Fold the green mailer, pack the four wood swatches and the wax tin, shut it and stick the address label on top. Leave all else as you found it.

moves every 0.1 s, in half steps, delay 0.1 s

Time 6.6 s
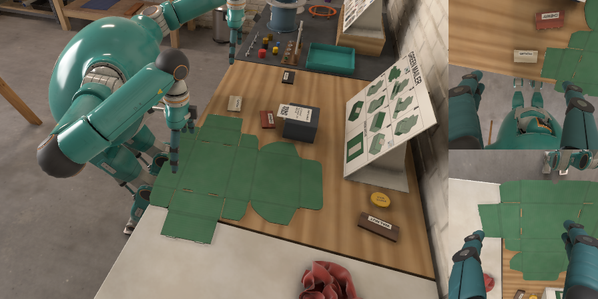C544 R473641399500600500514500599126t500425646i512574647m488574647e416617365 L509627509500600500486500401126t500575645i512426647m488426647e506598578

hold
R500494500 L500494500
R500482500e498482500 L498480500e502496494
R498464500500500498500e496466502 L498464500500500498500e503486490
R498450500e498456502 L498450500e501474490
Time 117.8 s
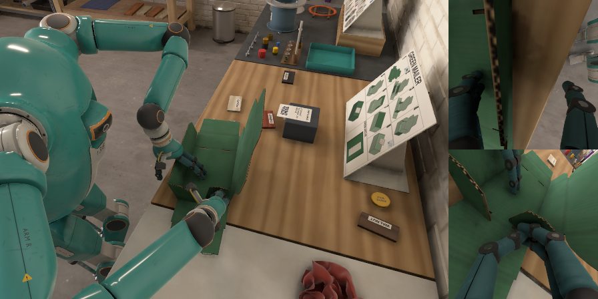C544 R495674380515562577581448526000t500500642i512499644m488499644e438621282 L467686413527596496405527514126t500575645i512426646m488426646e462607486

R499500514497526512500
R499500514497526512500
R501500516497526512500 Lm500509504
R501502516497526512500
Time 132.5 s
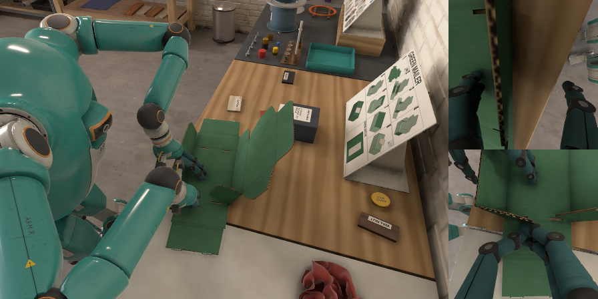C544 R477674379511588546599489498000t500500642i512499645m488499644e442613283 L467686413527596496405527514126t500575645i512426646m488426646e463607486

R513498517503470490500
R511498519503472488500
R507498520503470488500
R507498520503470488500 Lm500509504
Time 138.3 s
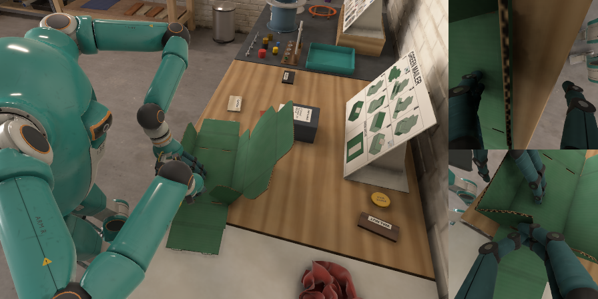C544 R479672385506586551594477527000t500500642i512499645m488499644e447616286 L467686413527596496405527514126t500575645i512426646m488426647e462607486

R495502484497522508500
R493502485497520508500
R493498487497520510500
R501478490493520510500
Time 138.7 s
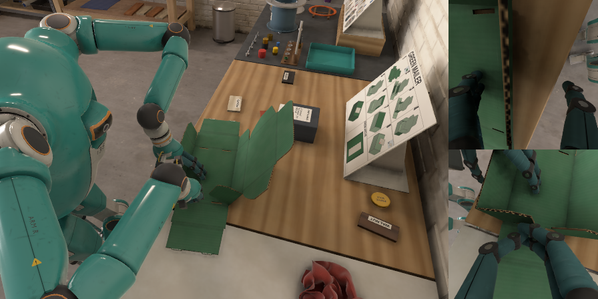C544 R478672381509587548598484510000t500500642i512499645m488499644e444614284 L467686413527596496405527514126t500575645i512426646m488426647e462607486

R510458495489518511500 Li500509504
R512446501489516513500 Lm500511504
R510446503489516513500 Li500510504
R510446501487516513500
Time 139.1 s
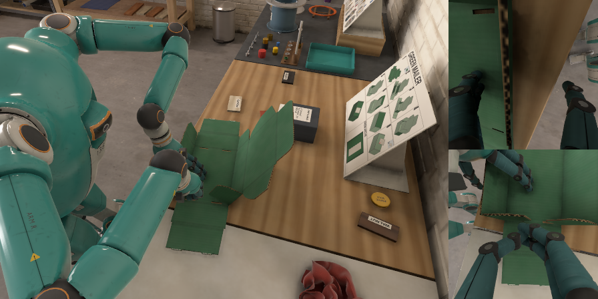C544 R478664380508590542600493497000t500500642i512499645m488499644e447610286 L467686413527596496405527514126t500575645i512426647m488426646e462607486

R510450501487516511500
R506470500493510508500
hold
Li500510503
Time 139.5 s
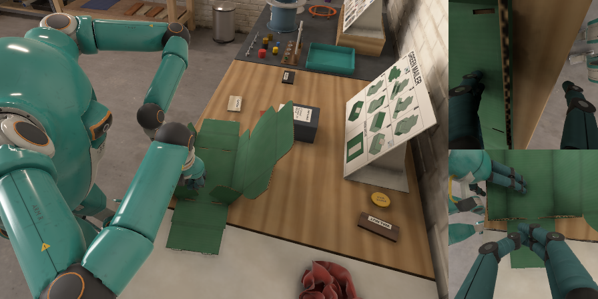C544 R480655380505594534599500487000t500500642i512499645m488499644e453607289 L467686413527596496405527514126t500575645i512426647m488426647e462607486

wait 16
Li500509503m500511503
hold
hold
L498500504
L500486504
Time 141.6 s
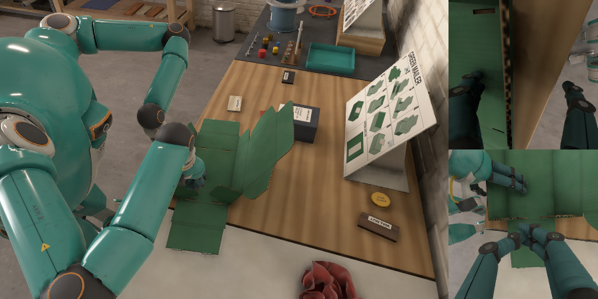C544 R480655380505594534599500487000t500500642i512499645m488499644e453607289 L467686413527596496405527514126t500575645i512426646m488426646e462607486

L502474502m500509503
L502464502t500495500i500505500m500505500
L501448508502498506500t500495502i500498499m500498499
L501434514501498508500t500487504i500503500m500503500
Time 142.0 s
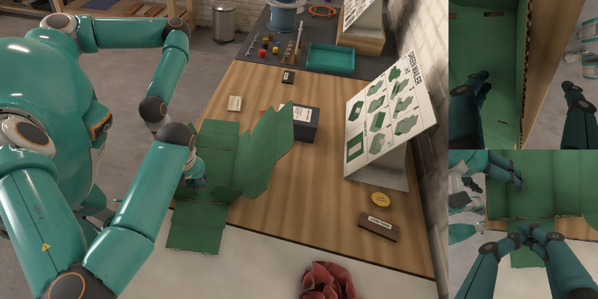C544 R480655380505594534599500487000t500500642i512499645m488499644e453607289 L468679414523597497404523514120t500573645i512435649m488437649e462603487

L499432516501500510500t500495500i500499498m500499498
R500500502498498500500m500487492 L497434512501500510500t500493498i500504498m500504498
R503500512496486498500t500510494i500492495m500492495 L497436510501500508500t500494498i500504499
R505498520492472493500t500499500i500502499m500502500 L499442516499500508500t500494501i500504501m500503501
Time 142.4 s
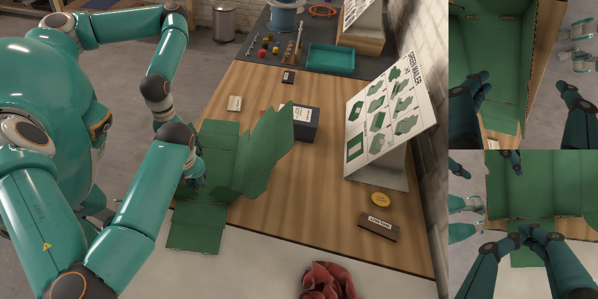C544 R480654380504594534599499488000t500500642i512499645m488499644e453607290 L467664417517599498402517513109t500564646i512437647m488438647e461594491

R506498524490466493500t500487503i500513502m500513502 L503456542497500508500t500501500i500501500m500502500
R506498524490466493500t500490504i500509502m500509502 L507468571494500506500t500494499i500509499m500510499
R506498524492466493500t500485504i500513502m500513502 L506474587492500503500t500492499m500509499
R507496522492466493500t500493502i500506501m500506501 L502476590494500504500t500491499i500509499m500510499e443484596
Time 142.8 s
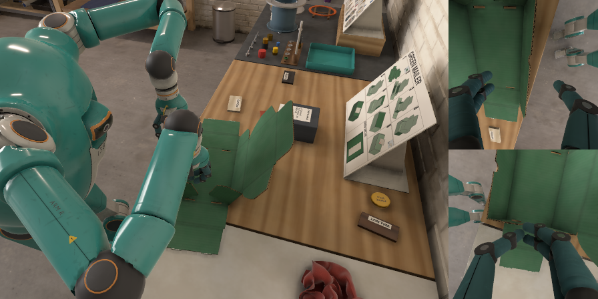C544 R481654385501596528599495513000t500491645i512508646m488508646e461611296 L468655428512599495402513513097t500558646i512444647m488445647e457589502

R507496522492466493500t500491500i500508500m500509500 L500478590494500504500t500493500i500511500m500512500e436484592
R506496524490466493500t500497500i500503500m500504500 L498478590494500506500t500494500i500512500m500512500e428488589
R506498524490466493500t500493500i500507500m500507500 L498480590492500505500t500494500i500512500m500512500e424492581
R508496525493466491500t500496500i500504500m500504500 L500478588492500503500t500500499i500505500m500505500
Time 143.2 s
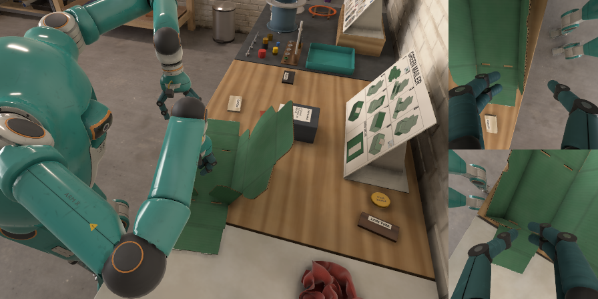C544 R483653390500597522592492538016t500483645i512516646m488516646e467612304 L468650447509599489401511513075t500549646i512457647m488458647e443586523

R506498524492466493500t500494500i500507500m500506500 L500478586494502504500t500499500i500505500m500505500
R508492525492466493500i500504500m500504500 L505474578494502504500t500498500i500505500m500505500
R507496522490466493500t500494500i500506500m500506500 L503488550t500495500i500505500m500505500
R507494522490466493500t500496500m500504500 Lt500495500i500505500m500505500
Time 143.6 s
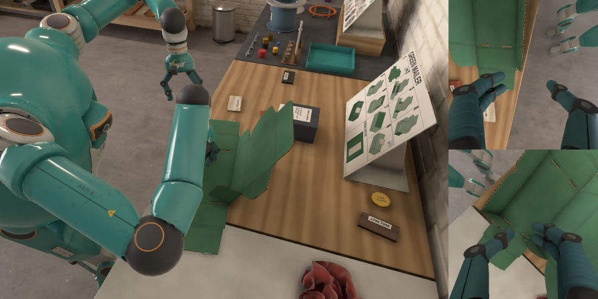C544 R485652395500599517579490561028t500477646i512522647m488522646e473613313 L469645465507598484401509513066t500547645i512463647m488465647e427584537

R509494521492468493500t500495500i500505500m500505500 L502500500t500495500i500505500m500505500
R509496521492466493500m500504500 Lt500495500i500505500m500505500
R507508518492466495500t500496500i500504500m500504500 Lt500495500i500505500m500505500
R507520515492466497500t500496500i500504500m500504500 Lt500495500i500505500m500505500
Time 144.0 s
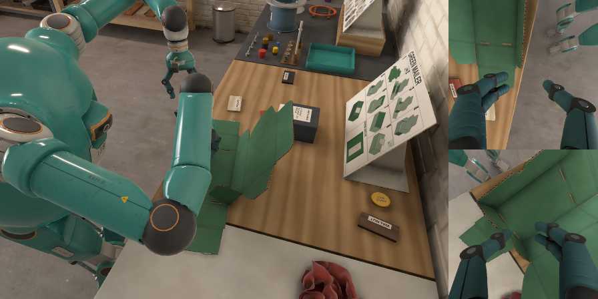C544 R486651399501599510560491579038t500472646i512527647m488527646e477612321 L469645465507598484401509513055t500541645i512468647m488470647e425584538

R507528513494466498500 Lt500495500i500505500m500505500
R509528515494466498500t500497500i500503500m500503500 Lt500495500i500505500m500505500
R509526517494466500500e508502525 Lt500495500i500505500m500505500
R509526519494464500500t500498500i500503500m500503500 Lt500495500i500505500m500505500
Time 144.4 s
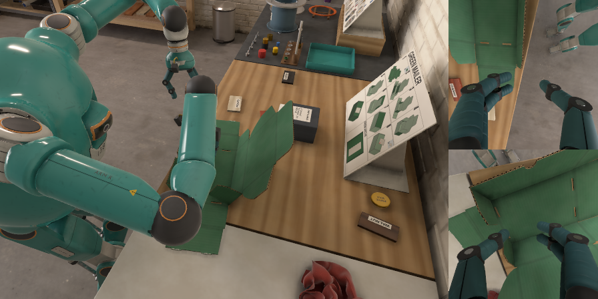C544 R488657402500600505538495592046t500468646i512531647m488531646e479614326 L469645465507598484401509513043t500535645i512474647m488476647e425584538

R509526517494464498500i500502500m500502500 Lt500495500i500505500m500505500
R507524513494468498500 Lt500495500i500505500m500505500
R505514508496480500500t500499500 Lt500495500i500505500m500505500
Lt500495500i500505500m500505500
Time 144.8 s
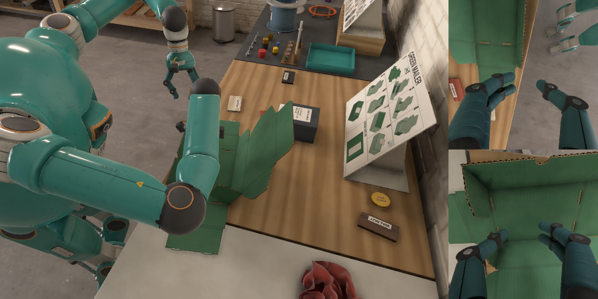C544 R490662405500600501514499599049t500467646i512533647m488533646e481614331 L469645465507598484401509513032t500530646i512480647m488481647e425584538

R500500500 Lt500495500i500505500m500505500
Lt500495500i500505500m500505500
Lt500495500i500505500m500505500
Lt500495500i500506500m500505500
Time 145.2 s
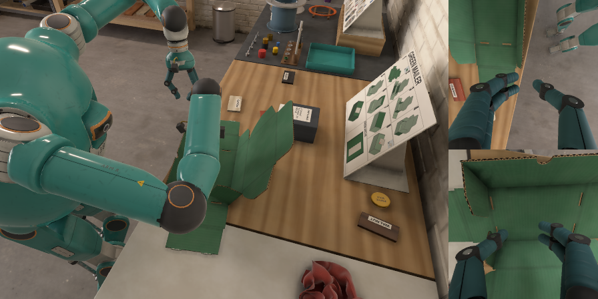C544 R490662406500600500513500599050t500466646i512533647m488533646e481615332 L469645465507598484401509513021t500524645i512485647m488487647e425584538

Lt500495500i500506500m500505500
R498498500 Lt500495500i500506500m500505500
Lt500495500i500506500m500505500
Lt500495500i500505500m500504500
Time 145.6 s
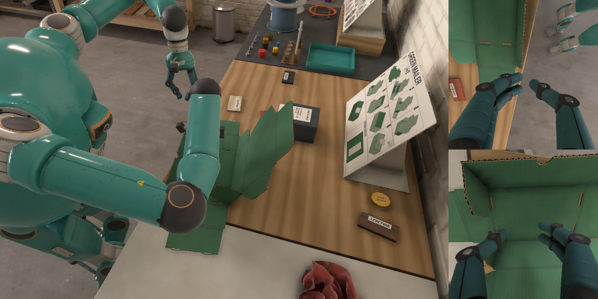C544 R490662406500600500513500599050t500466646i512533647m488533646e481615332 L469645465507598484401509513009t500518646i512492647m488492647e425584538

Lt500495500
Lt500495500
Lt500495500
R500500502 L498500502500498500500t500495500 B500501498
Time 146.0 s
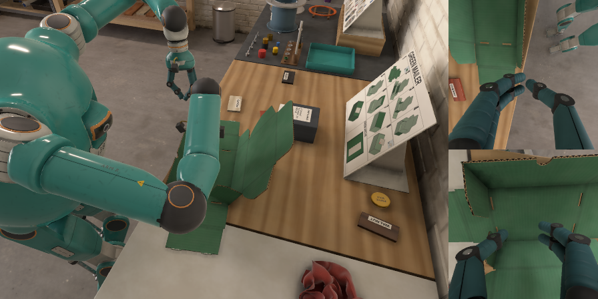C544 R490662406500600500513500599050t500466646i512533647m488533646e481615332 L469645465507598484401509513000t500512646i512496647m488496647e425584538

R502500504500498500500 Lt500495500 B500502496
R502500506 L496500504500498500500t500498499i500502499m500502499 B500503493
R502500506500496500500 L494500504500496500500t500490495i500509496m500509496 B500504491
R504500506500496500500 L494500504500496500500t500481488i500516491m500516491 B500505489
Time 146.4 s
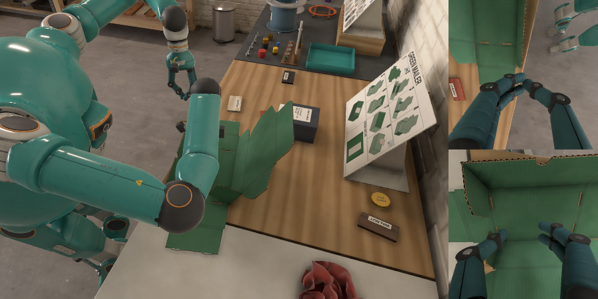C544 R490662406500600500514500599050t500466646i512533647m488533646e480615332 L469645465507598484401509513000t500507645i512496647m488496646e426584538

R503500510500494500500 L492500505500494500500t500474484i500521488m500521488 B499505488
R503500512500494500500 L491500507500494500500t500476485m500519489 B499506486
R503500512500494500500 L490500505500494500500t500478486 B500507484
R505500512500492500500 L489500507500492500500 B500508482
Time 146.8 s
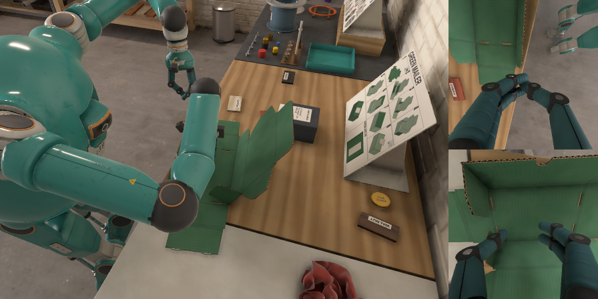C544 R490661406500600501513500599050t500466646i512533647m488533646e478615333 L468645465507598484401509512000t500502643i512500645m488500644e428584540

R507502515500492500500 L491502509500492500500i500517490 B500509480
R505500514500492500500 L489500507500492500500 B499509479
R503500514500492498500 L487500509500492500500 B499509479
R505500514500492498500 L485500509500492500500 B499510478
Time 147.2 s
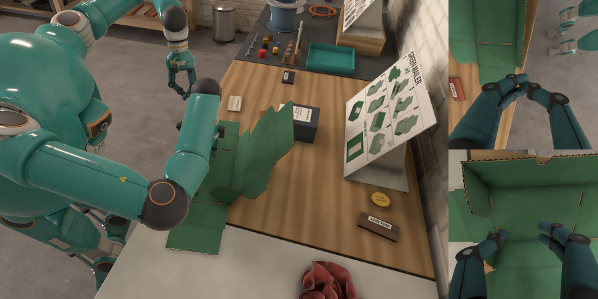C544 R490662406500600500513500599050t500466646i512533647m488533646e473615333 L469645465507598484401509512000t500502643i512500645m488500644e432583542

R507500516500490500500 L485500509500492502500 B500510477
R507500518500490500500 L487500509500490502500 B500510476
R507500518500492500500 L487500509500490500500 B500511476
R505500516500490500500 L487500509500490500500 B499511476
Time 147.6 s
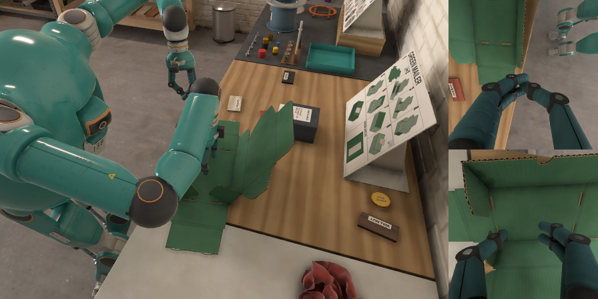C544 R490662405500600500513500599050t500466646i512533647m488533646e468614335 L469645465506599484401508513000t500502643i512500645m488500644e438583544

R505500518500490500500 L485500511500490500500 B499510476
R507500516500490500500 L485500509500490500500 B499510476
R507500515500492500500 L487500507500492500500 B500510477
R505500514500492500500 L489500509500492500500 B500510478
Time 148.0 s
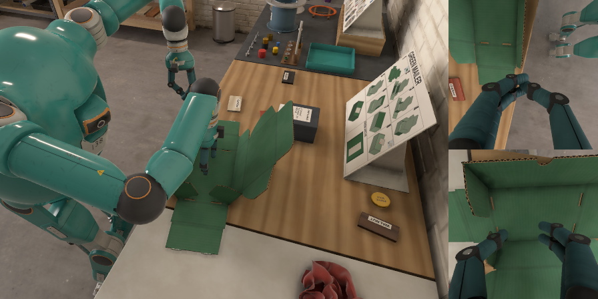C544 R490662405500600500513500599050t500466646i512533647m488533646e463614336 L468645465507599484401509512000t500502643i512500645m488500644e443582546

R505500516500492500500 L489500509500492500500 B500510479
R505500514500492500500 L487500507500492500500 B499509480
R505500514500492500500 L489500507500492500500 B499508481
R503500510500494500500 L490500505500494500500 B500507482
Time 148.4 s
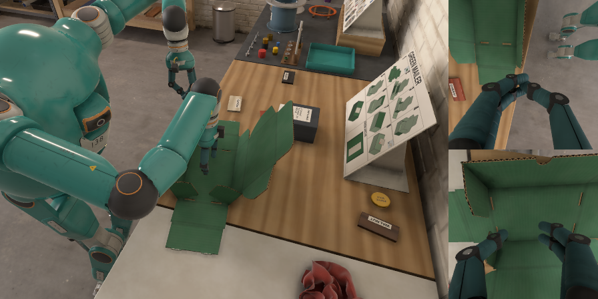C544 R490662405500600500514500599050t500466646i512533647m488533646e459614338 L469645465507598484401509513000t500502643i512500645m488500644e448581547

R503500510500494500500 L492500505500494500500 B500507484
R505500510500494500500 L494500506500494500500 B500506487
R503500510500496500500 L494500506500496500500 B500505489
R502500506500496500500 L494500504500496500500 B500504490
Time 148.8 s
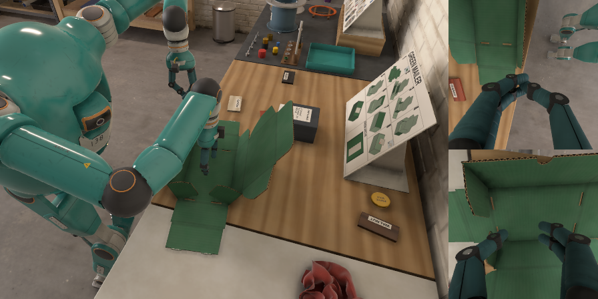C544 R490662405500600500514500599050t500466646i512533647m488533646e456614340 L469645465507598484401509513000t500502643i512500645m488500644e453581548

R502500504 L496500502 B499504492
R502500502500498500500 L498500502500498500500 B499503494
R500500502 L498500502
B500500499
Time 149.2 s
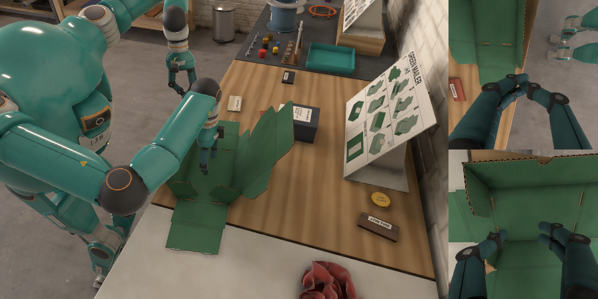C544 R490662405500600500514500599050t500466646i512533647m488533646e454614340 L469645465507598484401509513000t500502643i512500645m488500644e455581548

hold
R500500500
hold
hold
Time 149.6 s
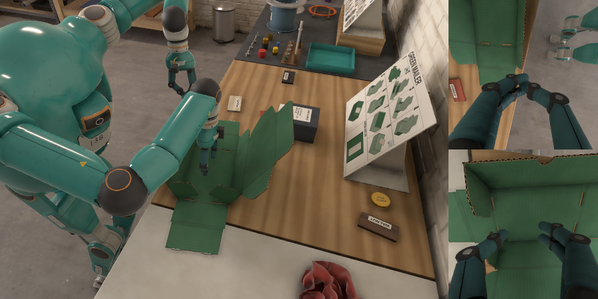C544 R490662405500600500514500599050t500466646i512533647m488533646e454614340 L469645465507598484401509513000t500502643i512500645m488500644e455581548

hold
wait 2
L496500498498498502500
L490502495495494508500
L484502493495488514500
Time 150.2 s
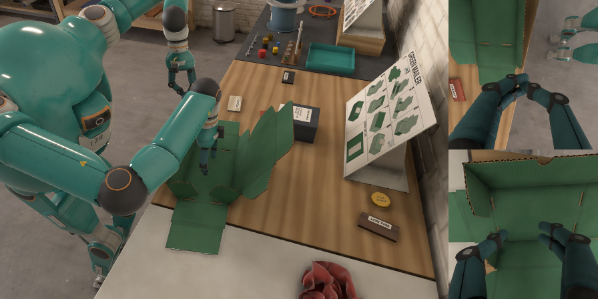C544 R490662405500600500514500599050t500466646i512533647m488533646e454614340 L469645465506598483401508513000t500502643i512500645m488500644e455581548

L479502491493484518500
L471500486491480521500
L465498482488474527500
L461496477486470531500
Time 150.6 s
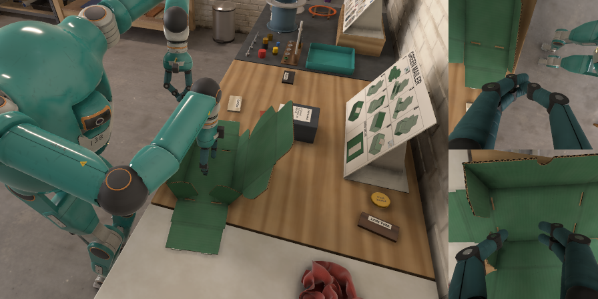C544 R490662405500600500514500599050t500466646i512533647m488533646e454614340 L464645463496598479400496501000t500502643i512500645m488500644e454581549

L460492475485464537500
L458486471485460543500
L458480467487456549500
L460472463486452553500
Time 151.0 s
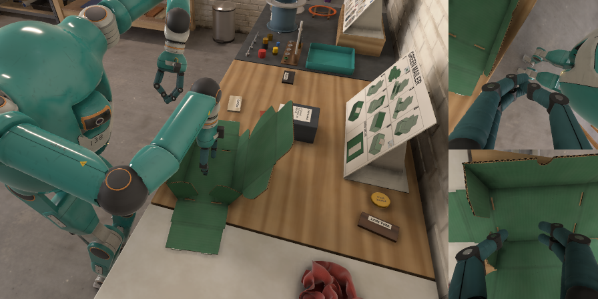C544 R490662405500600500514500599050t500466646i512533647m488533646e454614340 L454643457478591465408469477000t500502643i512500645m488500644e453582550

L465464460488446559500
L473458458490442565500e491514511
L481450457489440569500e489516511
L493444455491438574500
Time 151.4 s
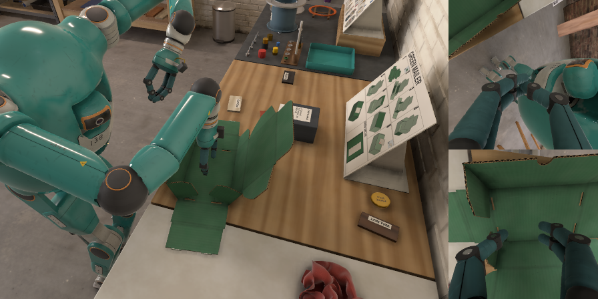C544 R490662405500600500514500599050t500466646i512533647m488533646e454614340 L446636448459573446445433451000t500502643i512500645m488500644e452584552

L507440456495436580500
L523440459496434586500
L538438464496434592500
L554442472496434596500
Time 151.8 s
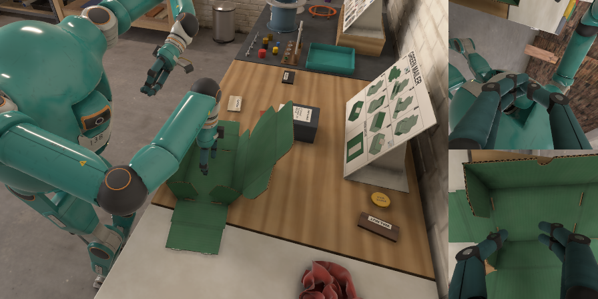C544 R490662405500600500514500599050t500466646i512533647m488533646e454614340 L447622438456545422517419444000t500502643i512500645m488500644e449586554

L570448479497434602500
L581458487497436604500e485512511
L592470498497438608500
L600484509495438610500
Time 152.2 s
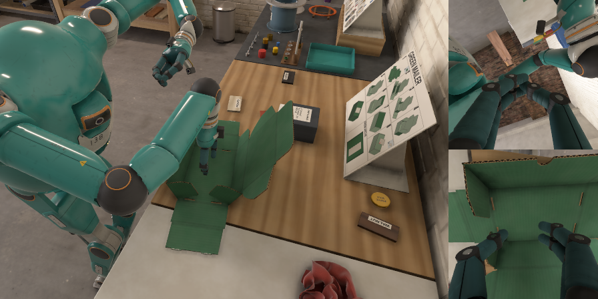C544 R490662405500600500514500599050t500466646i512533647m488533646e454614340 L461610433477518404587460471000t500502643i512500645m488500644e446587556

L603496517493440610500
L605510525491438612500
L604520533488436615500
L596532538486436617500
